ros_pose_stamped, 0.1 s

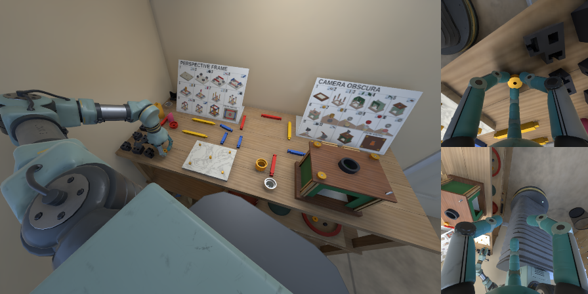R 336 -427 322, 0 29 -96, -100 0 0, 49, tips 0 -33 147, 28 16 147, -28 16 146. L 302 542 16, 0 0 -100, -30 95 0, 20, tips 0 18 146, 15 -9 146, -16 -9 146. Base. Head 35 50. Camera 86 45 600, 52 37 -77, 57 -82 0
right_pose: {position: {x: 0.3357, y: -0.4268, z: 0.3223}, orientation: {x: -0.699, y: 0.700, z: 0.103, w: 0.103}}
right_gripper: {position: 0.0492}
right_thumb: {thumb_x: 0.0000, thumb_y: -0.0326, thumb_z: 0.1468}
right_index: {index_x: 0.0283, index_y: 0.0164, index_z: 0.1466}
right_middle: {middle_x: -0.0283, middle_y: 0.0162, middle_z: 0.1463}
left_pose: {position: {x: 0.3018, y: 0.5423, z: 0.0158}, orientation: {x: 0.151, y: -0.988, z: 0.001, w: 0.001}}
left_gripper: {position: 0.0200}
left_thumb: {thumb_x: 0.0000, thumb_y: 0.0182, thumb_z: 0.1461}
left_index: {index_x: 0.0152, index_y: -0.0085, index_z: 0.1461}
left_middle: {middle_x: -0.0158, middle_y: -0.0092, middle_z: 0.1464}
base: {forward: 0.0000, left: 0.0000, turn_left: 0.000}
head: {pan: 0.611, tilt: 0.874}

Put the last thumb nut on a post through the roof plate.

right_gripper: {position: 0.0494}
right_thumb: {thumb_x: 0.0000, thumb_y: -0.0320, thumb_z: 0.1468}
right_index: {index_x: 0.0279, index_y: 0.0161, index_z: 0.1465}
right_middle: {middle_x: -0.0284, middle_y: 0.0162, middle_z: 0.1463}
left_pose: {position: {x: 0.3018, y: 0.5420, z: 0.0194}, orientation: {x: 0.151, y: -0.988, z: 0.001, w: 0.001}}
left_gripper: {position: 0.0050}
left_thumb: {thumb_x: 0.0000, thumb_y: 0.0097, thumb_z: 0.1422}
left_index: {index_x: 0.0042, index_y: -0.0023, index_z: 0.1401}
left_middle: {middle_x: -0.0046, middle_y: -0.0027, middle_z: 0.1402}
base: {forward: 0.0000, left: 0.0001, turn_left: 0.000}
